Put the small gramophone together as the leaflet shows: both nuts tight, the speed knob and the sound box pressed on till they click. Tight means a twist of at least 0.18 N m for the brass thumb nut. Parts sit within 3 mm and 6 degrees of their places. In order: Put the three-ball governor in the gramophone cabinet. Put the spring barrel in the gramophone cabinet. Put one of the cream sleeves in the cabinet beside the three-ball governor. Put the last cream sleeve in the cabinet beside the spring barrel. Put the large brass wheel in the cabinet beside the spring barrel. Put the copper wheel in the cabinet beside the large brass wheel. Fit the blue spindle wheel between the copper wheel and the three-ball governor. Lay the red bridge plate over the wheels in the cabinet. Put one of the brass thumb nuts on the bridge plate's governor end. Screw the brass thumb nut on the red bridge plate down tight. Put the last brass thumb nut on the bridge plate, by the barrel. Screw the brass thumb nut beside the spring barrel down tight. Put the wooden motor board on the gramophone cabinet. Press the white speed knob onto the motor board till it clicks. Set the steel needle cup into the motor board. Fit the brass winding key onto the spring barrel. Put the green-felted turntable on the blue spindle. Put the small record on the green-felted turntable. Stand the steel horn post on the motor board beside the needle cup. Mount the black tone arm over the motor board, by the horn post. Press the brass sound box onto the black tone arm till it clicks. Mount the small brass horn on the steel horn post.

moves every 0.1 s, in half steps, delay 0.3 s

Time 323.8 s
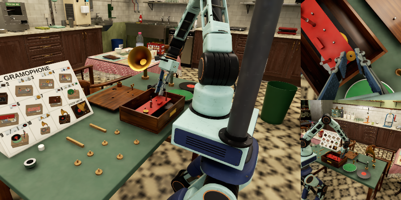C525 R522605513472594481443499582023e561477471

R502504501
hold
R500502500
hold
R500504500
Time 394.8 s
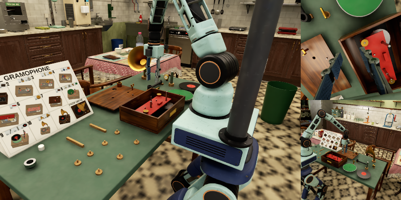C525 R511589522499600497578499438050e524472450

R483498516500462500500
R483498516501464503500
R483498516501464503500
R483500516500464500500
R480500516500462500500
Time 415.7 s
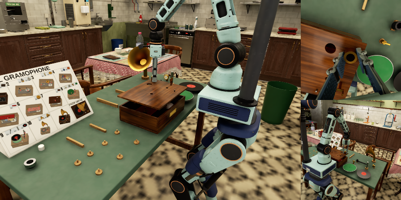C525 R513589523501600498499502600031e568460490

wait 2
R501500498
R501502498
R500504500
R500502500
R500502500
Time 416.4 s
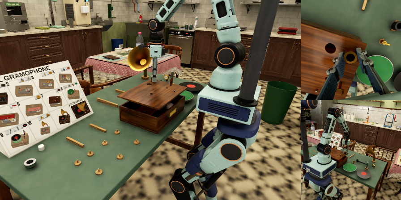C525 R513589523501600498499502600031e567460491

R501502498
R499502497
R498502499
R500502500
hold
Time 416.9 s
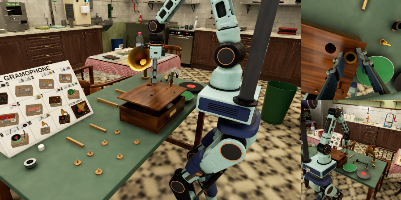C525 R513591523501600498499502600031e566460491

R503502499
R500502500
R500502500
R500502500
R500502500
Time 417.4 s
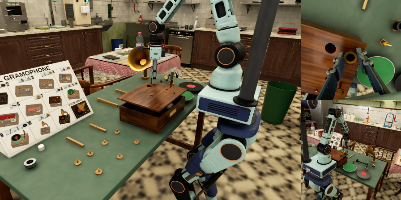C525 R513592523501600498499502600031e566461492

R498502499
R498502499
R501502498
hold
R500502500
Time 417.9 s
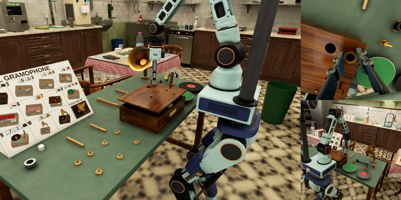C525 R513593523501600498499502600031e565461492

R500504500
R500504500
R501504498
hold
R503502499
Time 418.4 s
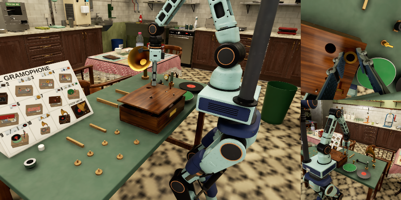C525 R513595523501600498499502600031e564461493

hold
hold
hold
R501500498
R501502498
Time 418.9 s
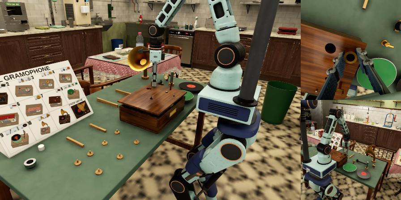C525 R513596523501600498499502600031e564462493

R500502500
R500502500
R500502500
R501502498
R501502498
hold
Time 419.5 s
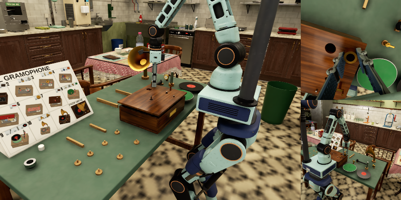C525 R513597523501600498499502600031e563462494

R500500500
R501502498
R500504500
R498502499
R498502499
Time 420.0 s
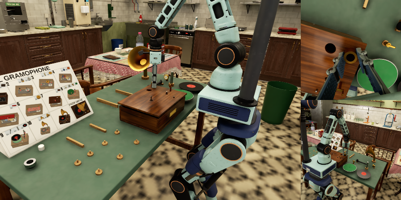C525 R513598523501600498499502600031e562463494

hold
R501502498
hold
R500500500
R500500500
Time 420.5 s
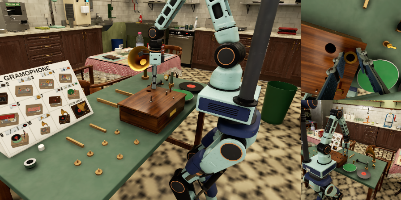C525 R513599523501600498499502600031e561463495

R502502501
hold
R500500500
R500500500
R500500500
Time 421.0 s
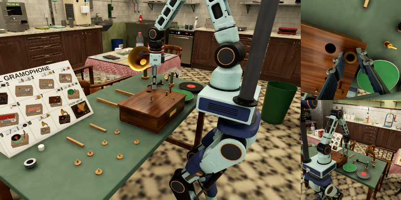C525 R513600523501600498499502600031e561463496

R501500498
R501500498
R501502498
hold
R501504498
hold
R500498500
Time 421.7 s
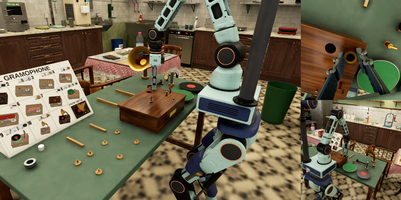C525 R513601523501600498499502600031e560464496

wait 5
R501500498500500500514
hold
hold
hold
hold
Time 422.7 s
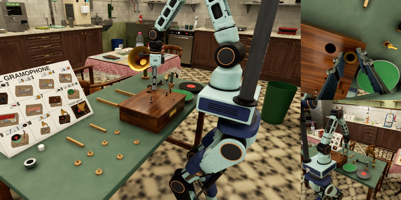C525 R513601523501600499499501600032e561464495

hold
hold
hold
R500480500502500501495
R498458499503500499500
R495442497503500499500
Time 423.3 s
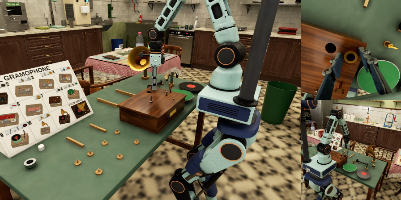C525 R513601523501600498499502600046e561464496

R486438492503504499500
R467452478503514499500
R446472465501522498500
R434484458500526500500
R433488455500528500500
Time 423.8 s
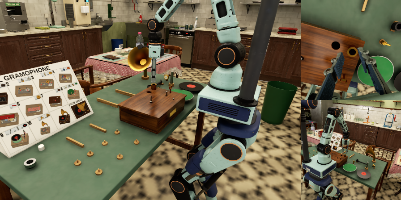C525 R511588522501600501502499600041e567460490

R431490452500528500500
R428492452499528502500
R427490454499528502500
R431488459500526500500
R447490467500520500500
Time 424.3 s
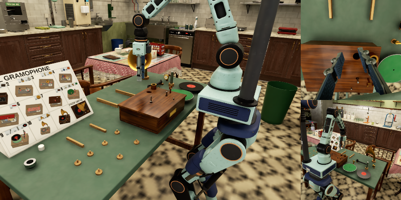C525 R492583509502600501528498596041e560462486

R467494480499512502500
R488498493
R496500498499502502500
hold
hold
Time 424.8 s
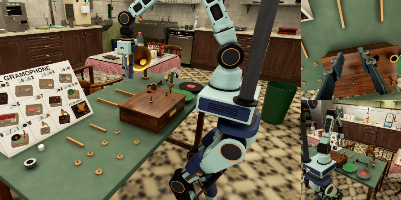C525 R478581501503600500545498589041e551465483

hold
B500502500
B500506500
B499511500
B499516500
B499519500
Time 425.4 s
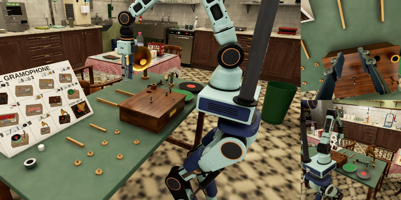C525 R478581501502600500545499589041e551465483

B499523500
B499526500
B498529500
B498531500
B498534499
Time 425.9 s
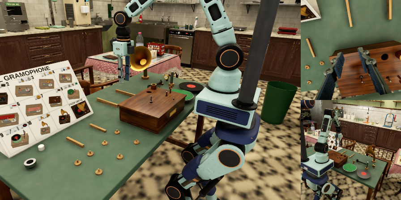C525 R474581493502600500545499589041e546465475

B498536499
B498537500
B498536500
B498536500
B498536500
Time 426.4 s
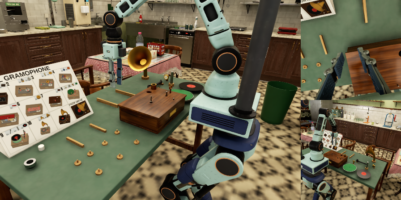C525 R465581477502600500545499589041e538465459

B498536500
B498534500
B499531500
B499528500
B499526500
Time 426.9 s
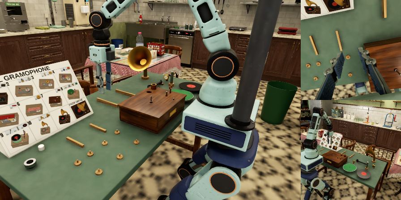C525 R456581459502600500545499589041e528465442

B499523500
B499518500
B499514499
B499510500
B500506500
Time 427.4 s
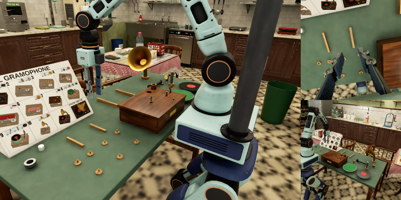C525 R448581445502600500545499589041e521465428

hold
hold
hold
hold
R483510489
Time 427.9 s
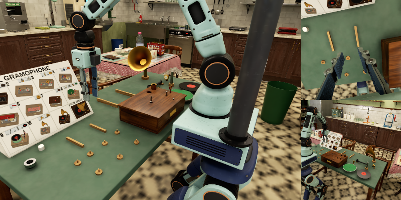C525 R446581441502600500546499589041e519465424

R466520475500502500500
R446532462500504500500
R436540454500504500500
R432544450500504500500
R430546449
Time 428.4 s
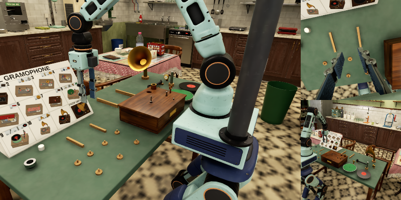C525 R442583439502600500546499589041e515467424

R430544449501504503500
R428542448
R428540448499504502500
R428540448499504502500
R430546453499504502500
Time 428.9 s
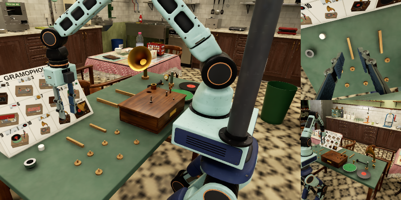C525 R424595425503600500550498587041e498480420

R437556462
R455574478501502503500
R472582492
R487566500
R495542502
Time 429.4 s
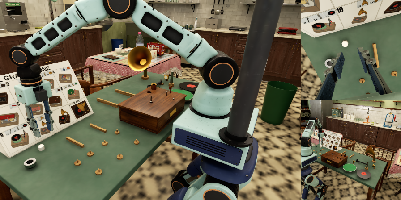C525 R404608412504600500552498585041e482499414

R499518502
R502506501499500502500
hold
hold
R499502502
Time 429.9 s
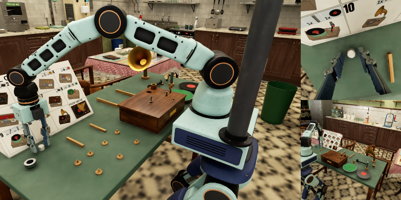C525 R401623411503600500553498585041e477510413

R499504502500500500496
R499504502
R499504502
hold
hold
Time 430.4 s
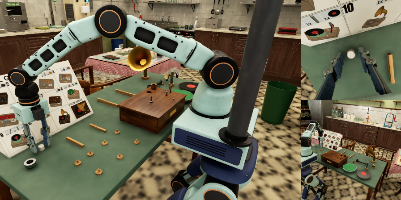C525 R401623412502600500553499585040e477510413

R500500500500500500495
hold
R500500500500500500469
hold
hold
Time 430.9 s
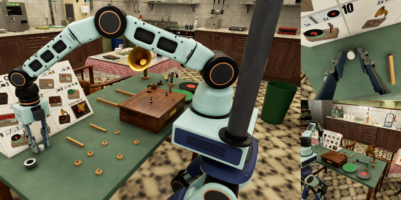C525 R401624412502600500553499585032e477511413

hold
hold
hold
hold
hold
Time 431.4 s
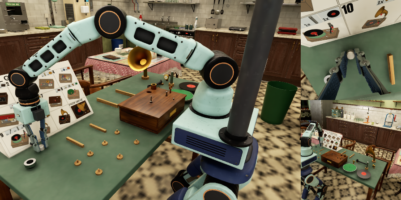C525 R401624412502600500553499585021e477511413

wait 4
R500492500
R502482501
R507466504
R513452505
R518430505
R524416506
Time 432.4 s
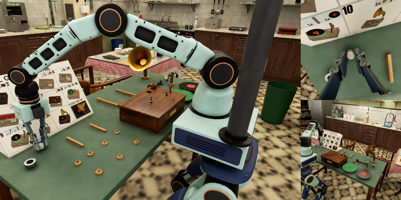C525 R401621412502600500553499585020e477509413

R531410510
R538418514
R551440523
R567460531
R578472541
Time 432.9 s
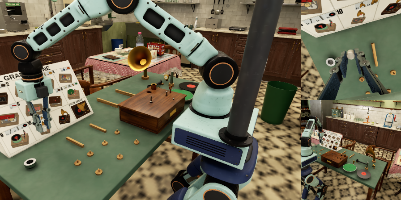C525 R407600414501600500553500585020e486494414

R583478544
R585480545
R585482545
R585482545
R586482546
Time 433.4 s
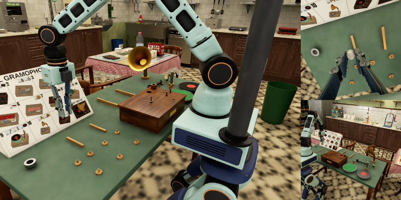C525 R428591424501600500553500585020e501477418

R587482544
R586484543
R585484545
R583484544
R584488547
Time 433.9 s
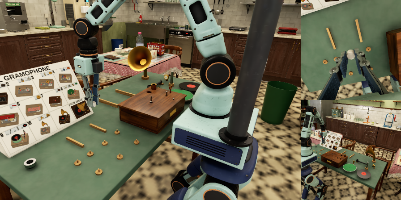C525 R452586437501600500553500585020e519465421

R585492548
R584496547
R582498546
R583500549
R585500550
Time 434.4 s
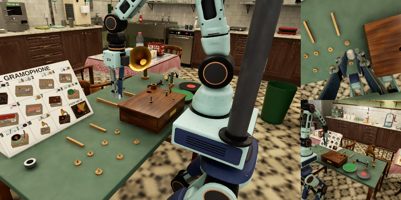C525 R475582449501600500553500585020e536458422

R585500550
R583500549
R583500549
R581502548
R580502550
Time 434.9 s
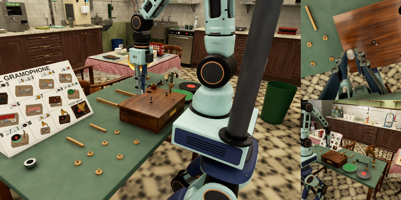C525 R499582463501600499553500585020e548455420

R583502553
R583502553
R584504551
R576516545
R563530538
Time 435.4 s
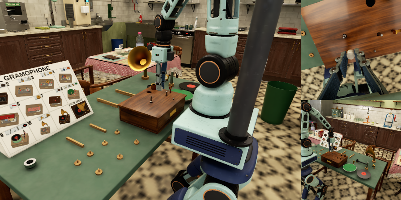C525 R522583477501600499553500585020e554454420

R538536527
R518532514
R506518506
hold
hold
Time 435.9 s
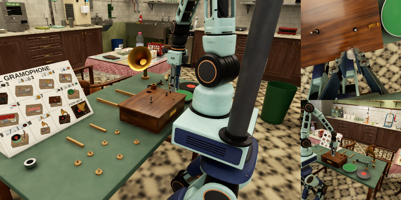C525 R538589487502600499553500585020e552456428

R498500499
hold
R498502499
R498504499
R497508501
R499510502
R500510500
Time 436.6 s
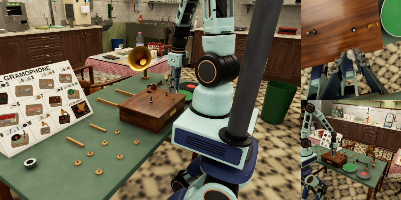C525 R538591487502600500553499585020e551456430

R500510500
R500510500
R500512500
R502512501
R502510501
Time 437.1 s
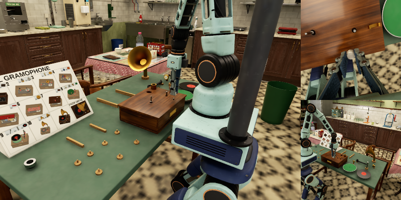C525 R538593487502600500553499585020e549457432

R500508500
R500508500
R500506500
R500504500
R500504500
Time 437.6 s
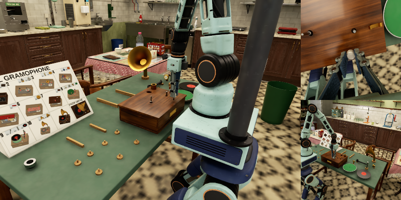C525 R538596487502600500553499585020e548458435

R498504499
hold
R500504500
hold
R500504500
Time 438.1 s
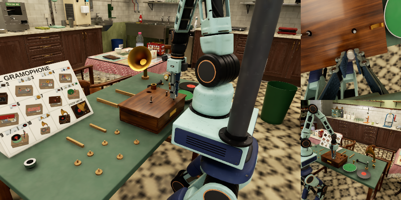C525 R538598487502600500553499585020e547458436

hold
R500504500
hold
R500500500
hold
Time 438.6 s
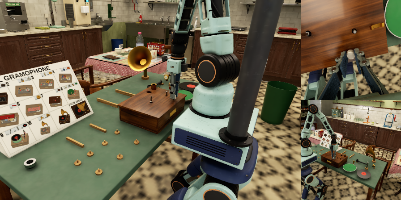C525 R538598487502600500553499585020e547458436

hold
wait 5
R500502500
hold
R500502500
R502502501
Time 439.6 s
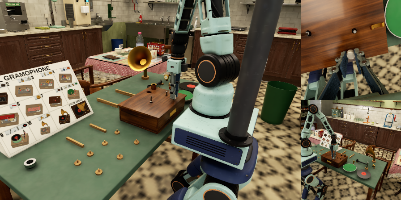C525 R538599487502600500553499585020e547458436

R502504501
hold
R500502500
hold
hold
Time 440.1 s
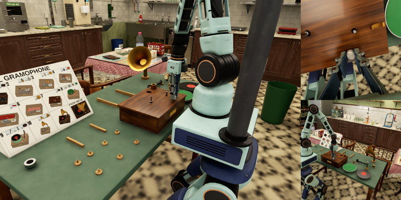C525 R538599487502600500553499585020e546459437

R499502502
hold
R500502500
R500502500
R500504500
hold
R500502500
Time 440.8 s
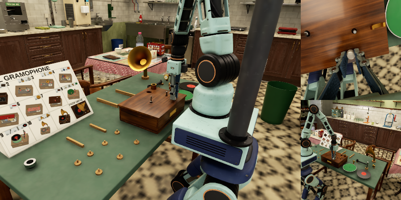C525 R538600487502600500553499585020e546459438

hold
R500502500
hold
R499504502
hold
R499504502
R499506502
hold
